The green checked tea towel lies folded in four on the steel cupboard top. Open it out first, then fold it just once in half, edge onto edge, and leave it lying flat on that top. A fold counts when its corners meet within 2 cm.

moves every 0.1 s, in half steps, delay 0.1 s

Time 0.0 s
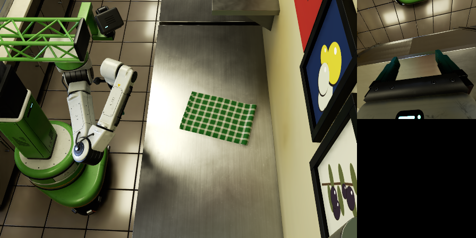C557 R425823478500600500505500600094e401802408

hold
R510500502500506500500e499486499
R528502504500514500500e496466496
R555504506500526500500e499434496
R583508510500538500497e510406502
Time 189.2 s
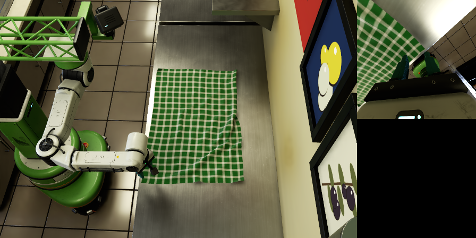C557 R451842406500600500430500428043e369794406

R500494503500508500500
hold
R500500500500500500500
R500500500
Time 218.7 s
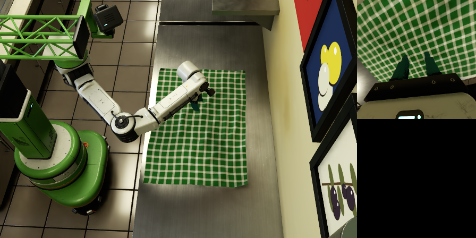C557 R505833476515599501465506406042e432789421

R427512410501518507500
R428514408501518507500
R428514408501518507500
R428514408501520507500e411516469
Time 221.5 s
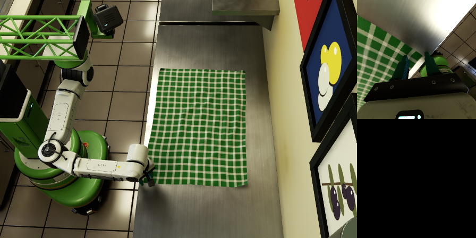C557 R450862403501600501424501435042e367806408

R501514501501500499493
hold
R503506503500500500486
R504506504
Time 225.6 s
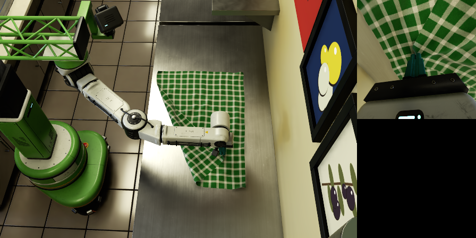C557 R535859432511599495402512518002e446796433

R501512501
hold
R500500500
hold
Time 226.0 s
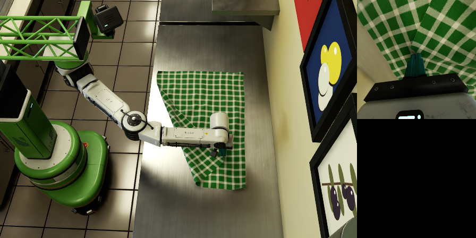C557 R536860433513599495403514521002e446797433

hold
R500500500500500500522
hold
hold
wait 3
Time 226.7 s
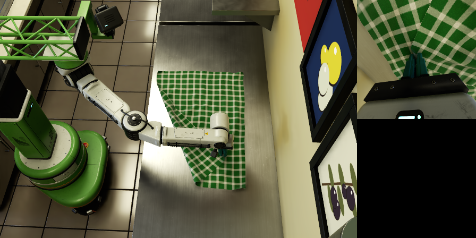C557 R536860433513599495403513521017e446797433

hold
hold
R501500499
R509502497
R521506496
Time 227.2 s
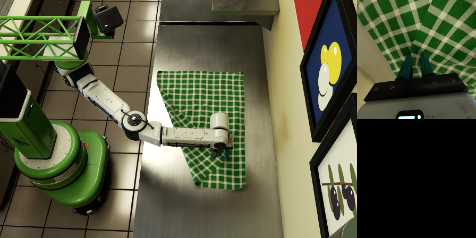C557 R536860432513599495403513521024e447797434

R536506494
R539502491
R531500493
R521498494
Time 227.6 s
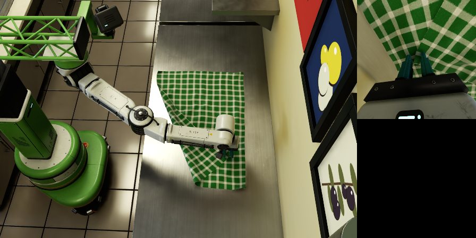C557 R543862431512599495403513521024e454798443

hold
hold
hold
R497482503
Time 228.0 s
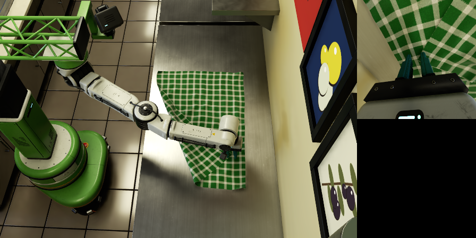C557 R545861431513599495403513521024e456798445

R490464510499496501500
R476448530499484501500
R463448551497472503500
R449454572496458504500
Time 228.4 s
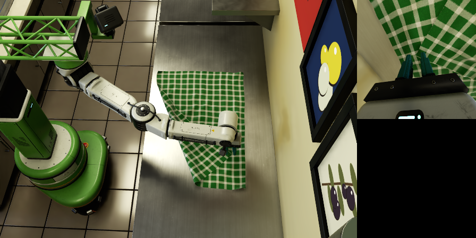C557 R542854435513599495402513513024e451793438

R442466590496448507500
R437472597496444507500
R439474598496444507500
R437474597497444506500e486492485
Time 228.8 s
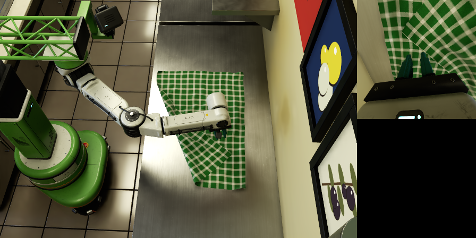C557 R529847453511599495403509476024e444788431

R439474598498442507500
R439474598498442507500
R439474598498444507500
R439472598497444506500
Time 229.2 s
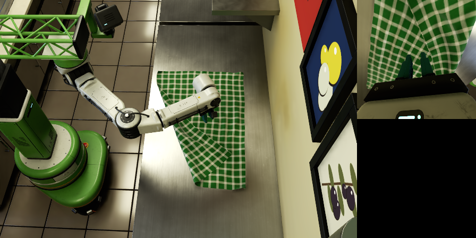C557 R516841473509600496421505439024e443786430

R439476598497442506500
R437484600498442507500
R439494598498444507503
R439504598500444506500
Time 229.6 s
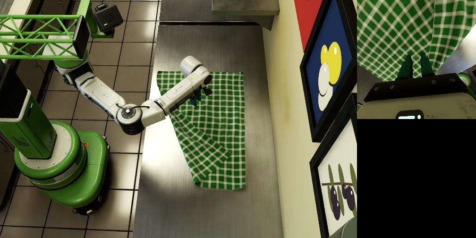C557 R503837493507600497452500412024e446783434

R437512597498444504505
R437516597498444504500
R437514600500444506500
R437514597500444506500
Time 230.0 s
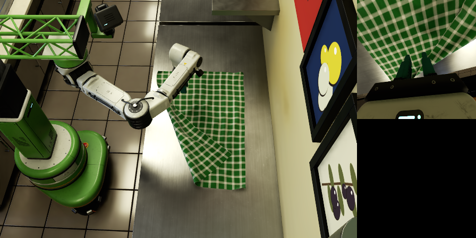C557 R490840514505600498491498400029e453784442

R437516597501444504504
R437516597501444504500e542516562
R437514597500444503500e544518574
R437512594500444503500
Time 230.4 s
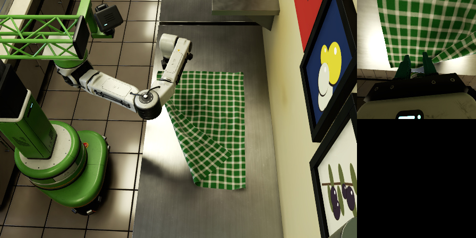C557 R476843534502600499532498405033e462787456

R442512590501448504503
R454514571501460504500
R467508550501472501500
R482502525501486501500
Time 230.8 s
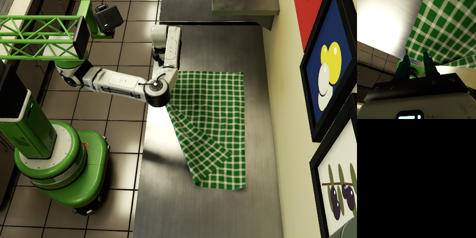C557 R465846551500600499562499421036e468789470

hold
R500500500500500500500
hold
hold
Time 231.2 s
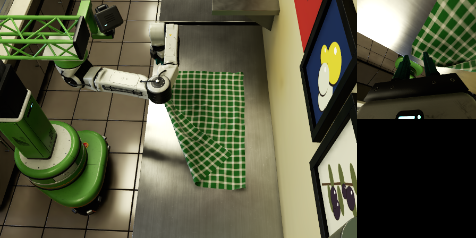C557 R464846553500600500565500424036e469789471

R494514503500504500497
R488532508500506500494
R484548512500508500500
R484556512500510500500
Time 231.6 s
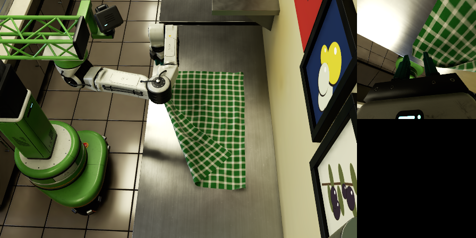C557 R462851554500600500563500422036e469792473

R490552507
R496540504
R499526501
R500518500
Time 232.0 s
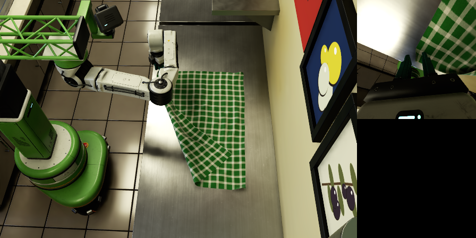C557 R460861555500600499560499420030e470797474

R500508500
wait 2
R500500500500500500490
R499500501
hold
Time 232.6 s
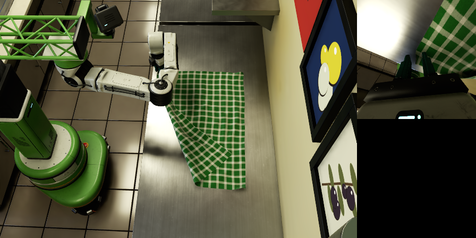C557 R461862555500600499560499420030e470798474

hold
hold
hold
R500498500500500500490
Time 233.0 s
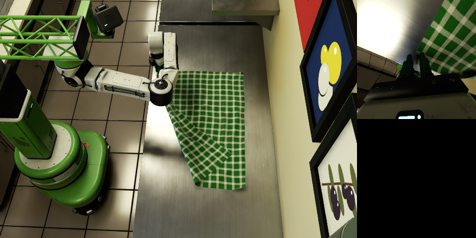C557 R460862556500600499560499420020e470798474

R499498501
R499500501500500500489
R499500501
R499500501
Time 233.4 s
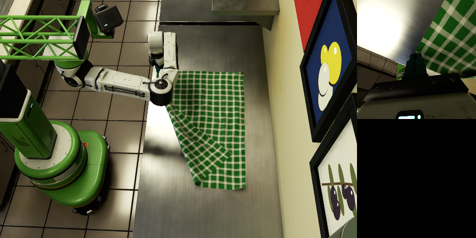C557 R460862556500600499560499420002e470798474

hold
hold
hold
R504480499500498500500
R512456495500492500500
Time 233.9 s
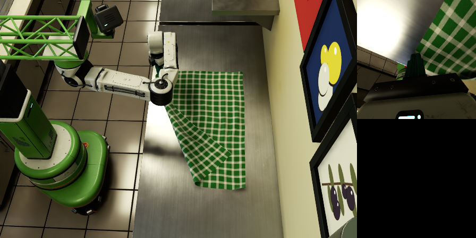C557 R460862556500600499560499420002e470797474

R522426491501486499500
R532408487500482500500
R543402482500480500500e494454481
R555408474500480500500
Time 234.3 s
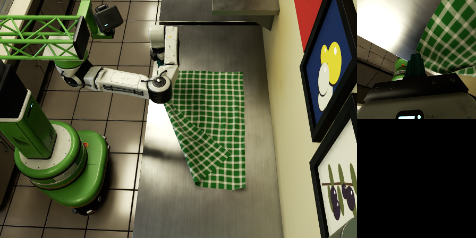C557 R466846554500600500568500427002e469787471

R568416467500480500500
R578424463499480499500
R586432463502482496500
R590442462502482493500
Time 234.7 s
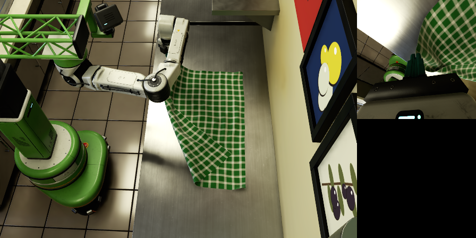C557 R480829547501600500578499437002e466779466

R597452464502480487500
R603460464502480482500
R604472468502478482500
R607488477502474482500
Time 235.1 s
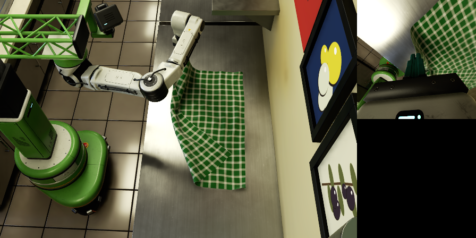C557 R502819540510600503586493449002e465775463

R609508488499468482500
R611524495496464481500
R609536505494458479500
R606544511491452478500e516534537
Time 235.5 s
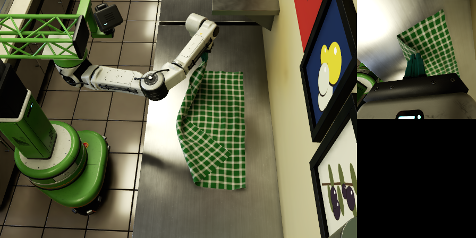C557 R525821537520598505594482470002e467777468

R601554518488442478500
R598560526485434478500
R591566530482432475500
R584572531480432472500
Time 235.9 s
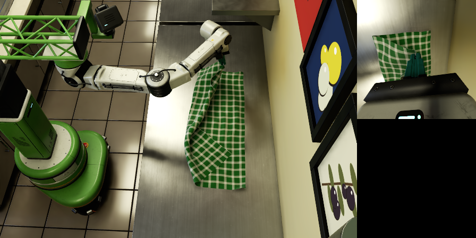C557 R546832541531595508594468514002e471785479

R578578528478432468500
R568578526480436467500
R552564520484452471500
R535544514488468478500
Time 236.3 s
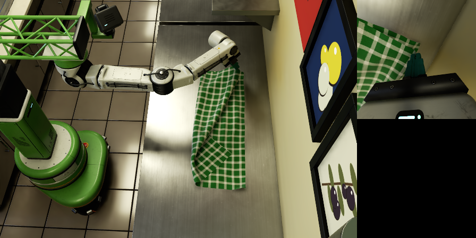C557 R561848546546588513569456558002e472794485

R517522512493482487500
hold
R499502501
hold
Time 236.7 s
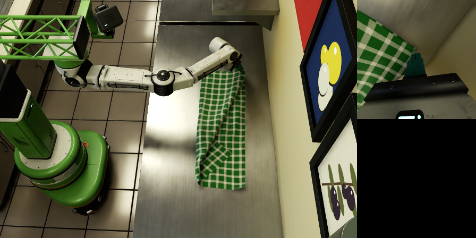C557 R565852548551585514558453566002e472796486

hold
hold
hold
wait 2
R501504501
